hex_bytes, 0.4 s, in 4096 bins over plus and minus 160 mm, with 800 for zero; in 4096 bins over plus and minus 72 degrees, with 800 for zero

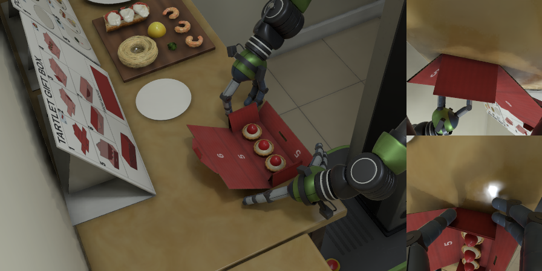R 26 977 858, -21 95 -23, 77 30 56, 50, tips 0 -34 145, 12 33 146, -12 32 146. L 111 988 665, -39 63 67, -83 8 -55, 126, tips 0 103 127, 12 -102 129, -12 -101 129. Base. Camera 1014, -5 78 62, 100 7 0

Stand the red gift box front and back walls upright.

80180E8158008008009908008008008008008008008008007E97F981B800800800000800800800800800800800800800800800800
